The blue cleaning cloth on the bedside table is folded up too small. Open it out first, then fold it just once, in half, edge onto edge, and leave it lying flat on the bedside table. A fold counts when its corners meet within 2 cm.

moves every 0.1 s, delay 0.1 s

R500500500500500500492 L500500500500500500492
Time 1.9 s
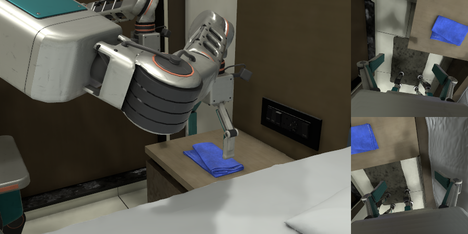C521 R523601467500600500548500413144e499544387 L480594570500600500548500412144e405542607

R502500505500496500500 L501499498500503499500
R505500513499489500484 L503496495500508496485
R507500521498483501500 L505494492500512494500
R507500525498480501492 L506494491500514493492
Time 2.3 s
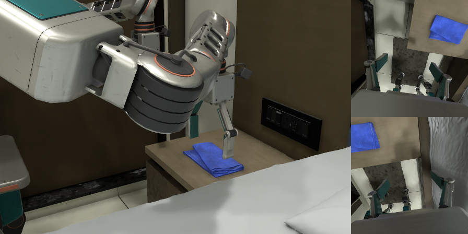C521 R524601470500600500555500416128e500544389 L480594569502600500544499410129e405542607

R508500525498479501500 L506494491500514493500
R508501525498478500493 L506494490500514493493
R508501525498478500500 L506493491500514493500
R507502525498479500492 L507493490500514493493
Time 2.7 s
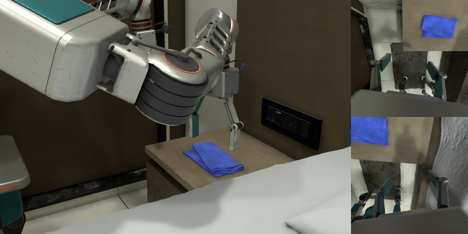C521 R526601477499600497571499430112e502545399 L482592566509600499530496405113e404545606

R508503525498479500500 L507493491501514493500
R508504526498479500493 L506494490501514493492
R507505526498479500500 L506493491500514493500
R507505525498479500492e497507533 L506493491500515493493e496511496
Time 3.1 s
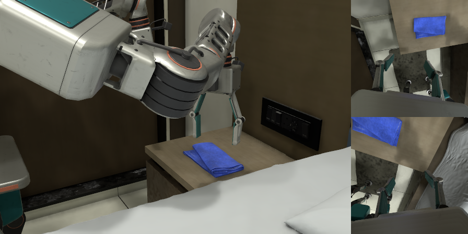C521 R529603487499600494588498453096e503547410 L485589562518598497511495401098e403547606

R507506525498479500500 L506494491500515493500
R507507525498479500492 L507494490500514493493
R506508524498479501500 L507494490500514493500
R506508524498479500492 L507493491500514493492
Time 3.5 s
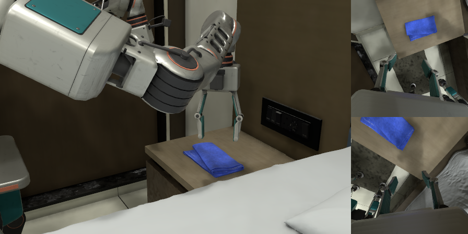C521 R532605496500600491597498477080e502549422 L487587559525596493493495400083e402550604

R505509524498479500500 L506494491500515493500
R505511524498479500493 L506494491500514493493
R505512523498479500500 L506494491500514493500
R505513522498479500492 L507493491500514493493
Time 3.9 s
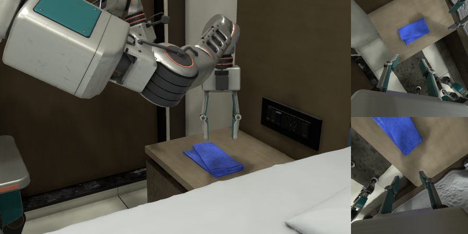C521 R534608504501599488600499502064e500549433 L489585556531594488476496403068e400553603

R504514522499479500500 L507493491500515493500
R504515521499479500500 L506494491500515493500
R503513517499483500500 L505495493500511494500
hold
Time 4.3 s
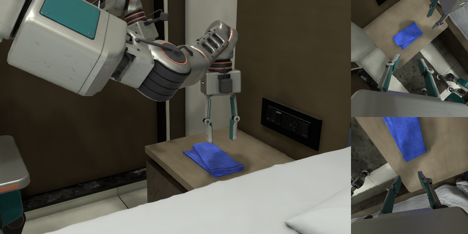C521 R535613511503599487596500526056e497550443 L491583553536591483459499409061e400555602

hold
L501500499500501499500
hold
hold
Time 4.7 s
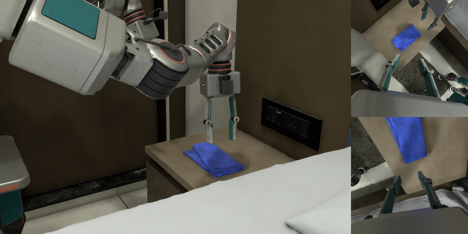C521 R536614513504599487595500532056e496550446 L492582552538591481456500410061e399556602

R500500500500499500500 L500500500
hold
hold
hold
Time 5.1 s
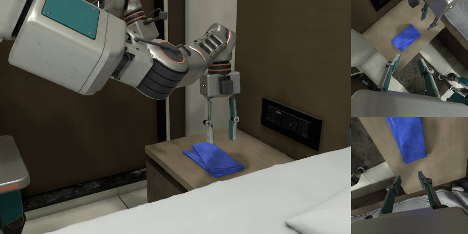C521 R536614513505599487594500533056e496550446 L492582552538590481456500410061e399556602

R499502500 L499502500
R497511499499501501500e499514500 L498511500500500501500e501501507
R496524498499501502500e501529499 L498523499499500502500e503505515
R495536497e504542497 L498534499499500503500e505511521
R497539498499500501500e507545496 L499537499e506515522
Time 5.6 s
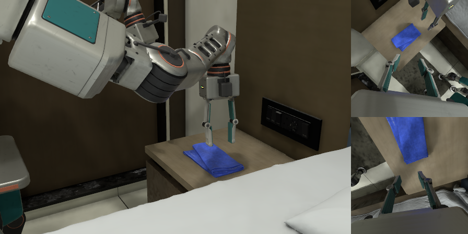C521 R535616513504599487595501532056e495553446 L491584552538591481456500410061e399557604

R500531499e510540496 L499530500e507516521
R501524501e511534496 L500524500e507516518
R503521501501500499500e513530496 L501522501500500499500e507514517
R505515502e515524495 L502516501500500498500e508510516
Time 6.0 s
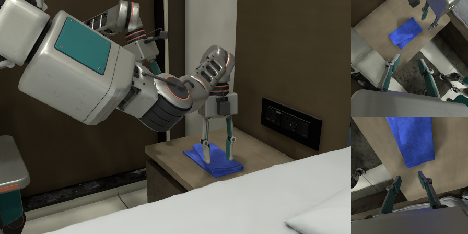C521 R534630512502599485595502532056e498568444 L491597552536591481456498410061e401562611

R505505503501500498500e516516496 L503506502501500498500e509503516
R505498503e512505498 L503499501e507497511
R503496502 L502497501
hold
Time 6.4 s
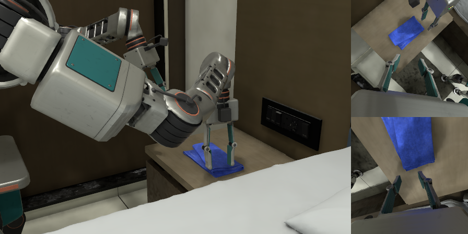C521 R535633513504599486595500532056e503575443 L492601552538591481456500410061e404565616

hold
hold
hold
R499507500500500500483
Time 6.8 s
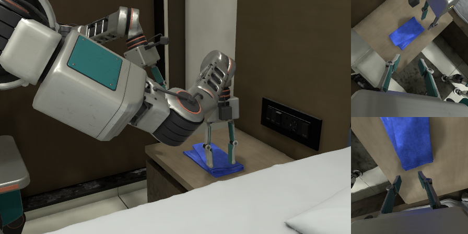C521 R536633513504599486595500532056e503574443 L492601552538591482456500410061e405564616

R499514500501501500465
R499519501
R500520501
R499520501500501500500
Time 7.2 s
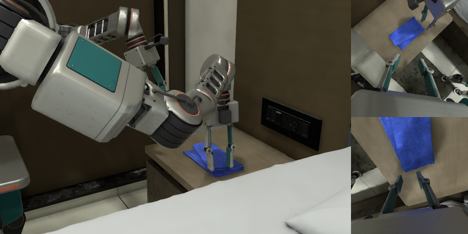C521 R536636513504599487595500531035e502576443 L492601552538591481456500410061e405564616

R500520500
R500515500
hold
hold
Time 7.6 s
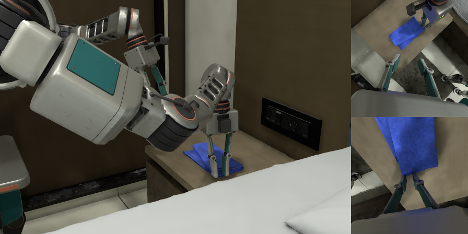C521 R535642513504599487595500531021e501578444 L492601552538591481456500410061e405564616

hold
R499503499
hold
R500503500500500500493
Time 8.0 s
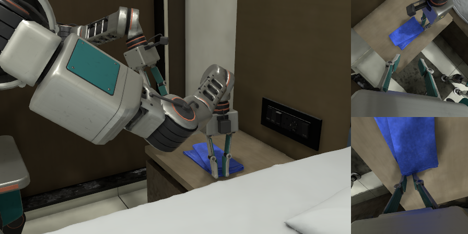C521 R536642513505599487595500531021e501578444 L492601552538591481456500410061e405564616

R501503500
R502503500500500500490
R503503500
R503503500500500501496
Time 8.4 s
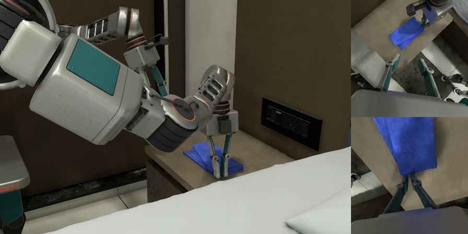C521 R536643513505599487595499531010e501578444 L492601552538591481456500410061e405564616

R504503501
R503502501500500500495
R504502501
R503501500
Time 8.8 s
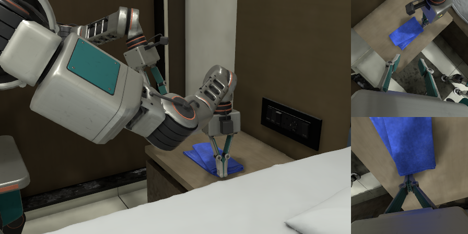C521 R537643514504599487595500531000e501577445 L492601552538591481456500410061e405564616

R503501498
R502494497
R502483496 L500500500
R501473497
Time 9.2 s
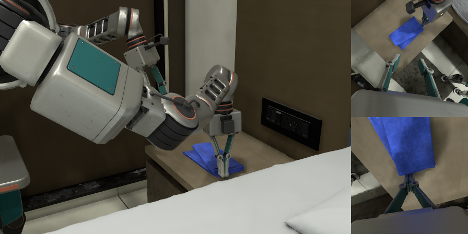C521 R538642513505599487595500531000e501577444 L492601552538591481456500410061e405564616

R501467498
R501473498
R501484499
R500494499499500501500
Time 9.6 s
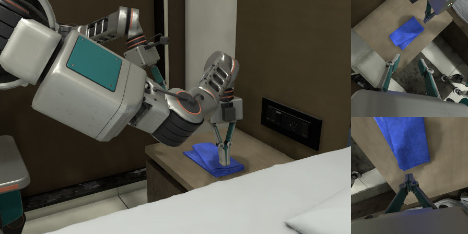C521 R538633513505599488595499531000e503574443 L492600552538591481456500410061e405564616

hold
hold
hold
R498507501500501500514
R496515502500502500520
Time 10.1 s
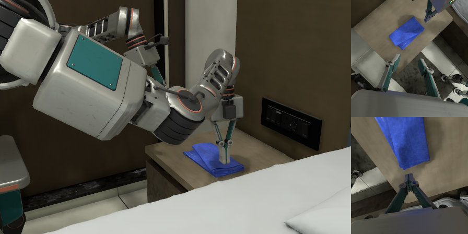C521 R538631512504599487595500531000e504573443 L492601552538591481456500410061e405564616

R494521502500503500500
R495523501500504500500
R496523501
R498523500
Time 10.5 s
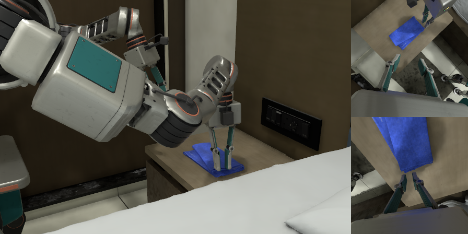C521 R537637513504599487596500528020e502575444 L492601552538591481456500410061e405564616

R499516500
hold
hold
hold
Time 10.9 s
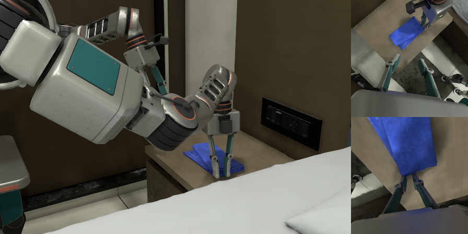C521 R536642513504599487596500526020e501577444 L492600552538591481456500410061e405564616

R501504500500500500494
R502504501500500500490
R503504501
R503503501500500500496
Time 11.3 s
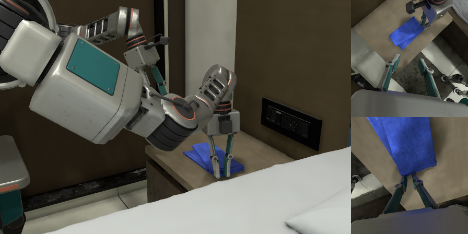C521 R537643513504599487596499526011e501577444 L492601552538591481456500410061e405564616

R504503500
R504503501500500500495
R505503501
R505502500
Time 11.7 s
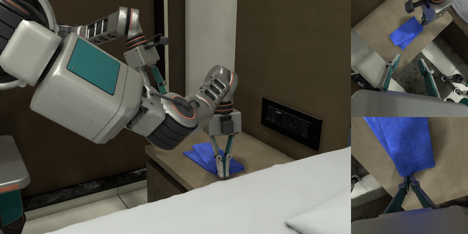C521 R538643514504599487596499527002e501577445 L492601552538591481456500410061e405564616

hold
hold
hold
hold
R501498499
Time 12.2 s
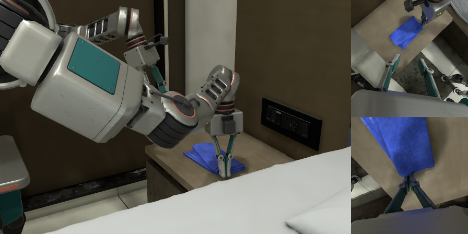C521 R539643514504599488596499527001e501577446 L492601552538591481456500410061e405564616

R501490498
R502471497
R502455497
R501461498
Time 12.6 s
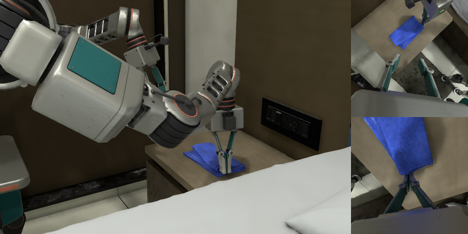C521 R539637513505599488596499526001e502576445 L492601552538591481456500410061e405564616

R500479498499500501500
hold
hold
hold
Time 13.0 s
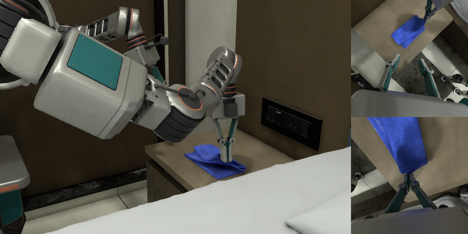C521 R540630513504599487596500526001e504572444 L492601552538591481456500410061e405564616

hold
hold
R499480500501502500500 L500501497499500498500
R499460501501505500500 L499501495498500496500
R499444501502507500500 L499501493498500495500
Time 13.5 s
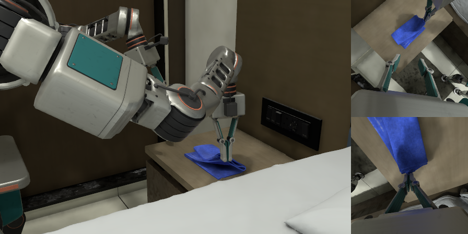C521 R539629513504599487597500526001e505572444 L492601552538591481456500410061e404564616

R498441502502508501500 L499501493498500495500
R498441503502508501500 L500502493498500496500
R497440504502508501500e521449496 L499502493498500496500
R496439504502508501500 L499501493498500496500
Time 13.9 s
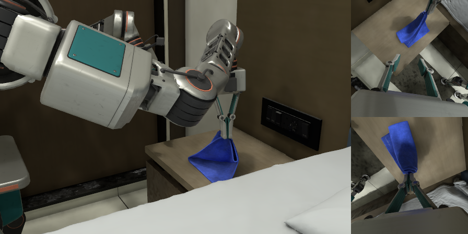C521 R539609513503599490598498517001e510561442 L492601550543588479456500410061e402567616

R496439504502508501500 L499501492498500495500
R495440505502508501500 L499502493498500495500
R495440506502508501500 L499502493497500495500
R494440506502508501500 L499502493497500495500
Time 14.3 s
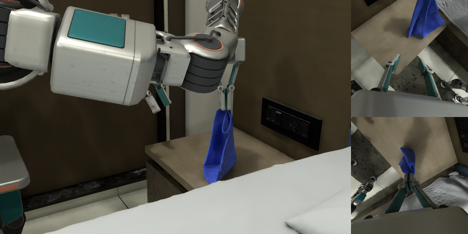C521 R538589515503600492600498508001e516544441 L491601547547585477456500410061e400570616

R494440506502508501500e503446501 L499502493498500496500
R493441507502508501500e500447502 L499502493498500496500
R493441507503508501500 L500501492498500495500
R492441508503508501500 L499502492498500495500
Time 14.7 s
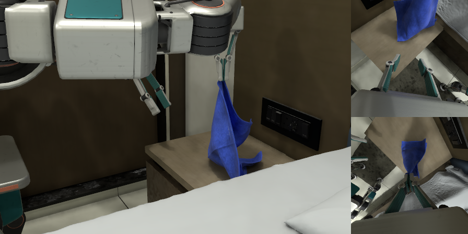C521 R536568517501600494600499499001e518526441 L491602545552582475456500410061e397573615

R493441508503508500500 L499502493498500495500
R493441509502508500500 L499502493498500495500
R493441509502508500500 L499501493497500495500
R492441509502508500500 L500502492497500496500
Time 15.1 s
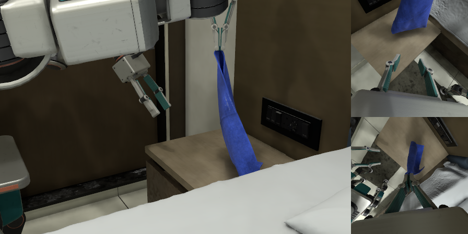C521 R533551520501600497600499491001e516509443 L491603543556579473456500410061e394577614

R492445509502507500500 L500502493498500496500
R494460506502505500500 L500501495499500497500
hold
hold
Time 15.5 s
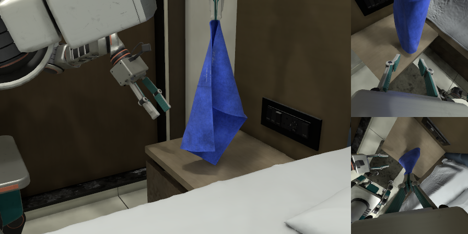C521 R531530523500600500598500482001e510495447 L491603540560575471456500410061e392580613

hold
hold
hold
R500500500
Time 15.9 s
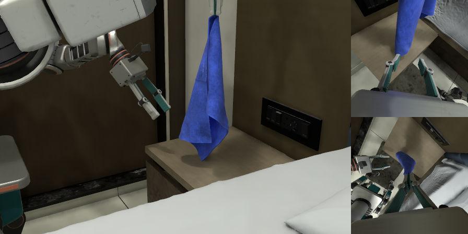C521 R530528523500600500598500481001e510494447 L491603540560574471456500410061e391580613

hold
hold
hold
hold
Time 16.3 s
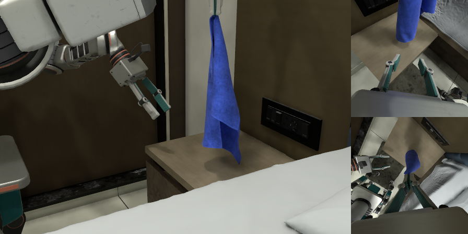C521 R530528523500600500598500481001e510494447 L491603540560574471456500410061e391580613

hold
hold
hold
hold
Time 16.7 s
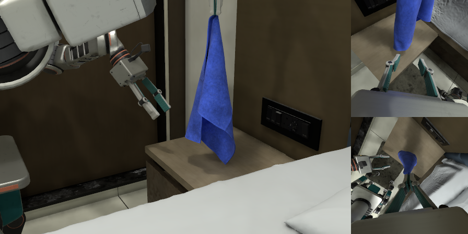C521 R530528523500600500598500481001e510494447 L491603540560574471456500410061e391580613

hold
hold
hold
hold
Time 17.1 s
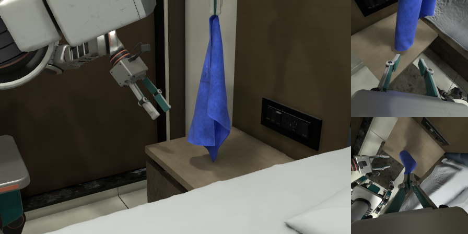C521 R530528523500600500598500481001e510494447 L491603540560574471456500410061e391580613

hold
hold
hold
hold
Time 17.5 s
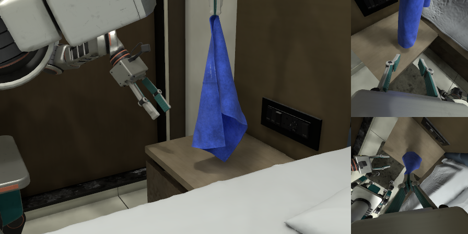C521 R530528523500600500598500481001e510494447 L491603540560574471456500410061e391580613

hold
hold
hold
hold
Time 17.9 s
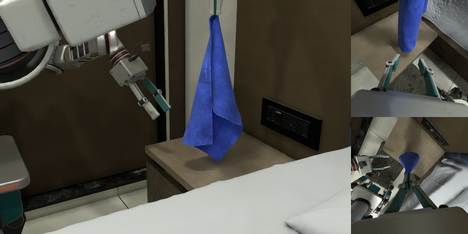C521 R530528523500600500598500481001e510494447 L491603540560574471456500410061e391580613

hold
hold
hold
hold
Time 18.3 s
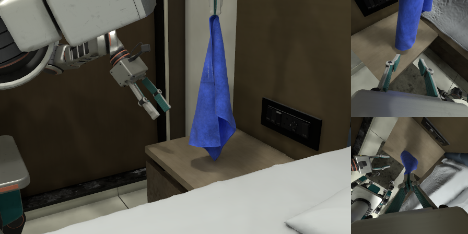C521 R530528523500600500598500481001e510494447 L491603540560574471456500410061e391580613

hold
hold
hold
hold
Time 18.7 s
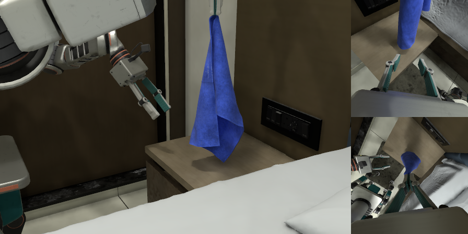C521 R530528523500600500598500481001e510494447 L491603540560574471456500410061e391580613

hold
hold
hold
hold
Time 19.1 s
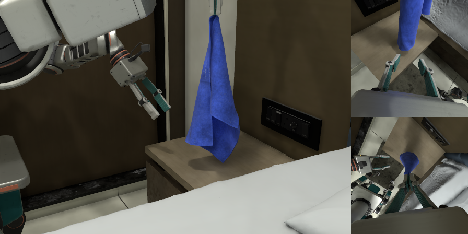C521 R530528523500600500598500481001e510494447 L491603540560574471456500410061e391580613

hold
hold
hold
hold
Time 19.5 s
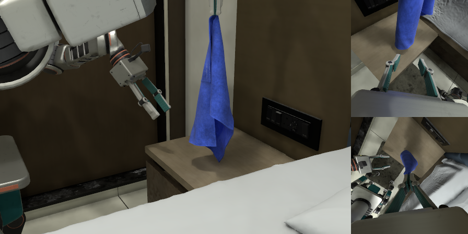C521 R530528523500600500598500481001e510494447 L491603540560574471456500410061e391580613

hold
hold
hold
hold
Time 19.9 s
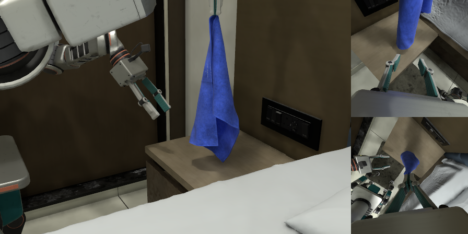C521 R530528523500600500598500481001e510494447 L491603540560574471456500410061e391580613

hold
hold
hold
hold
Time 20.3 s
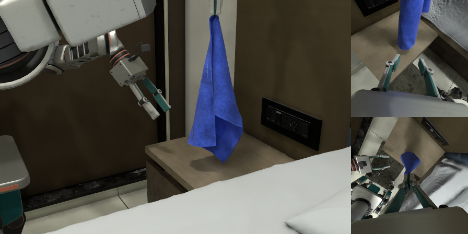C521 R530528523500600500598500481001e510494447 L491603540560574471456500410061e391580613

hold
hold
hold
hold
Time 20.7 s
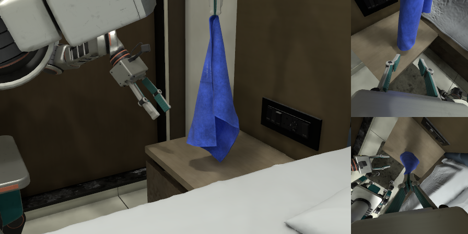C521 R530528523500600500598500481001e510494447 L491603540560574471456500410061e391580613

hold
hold
hold
hold
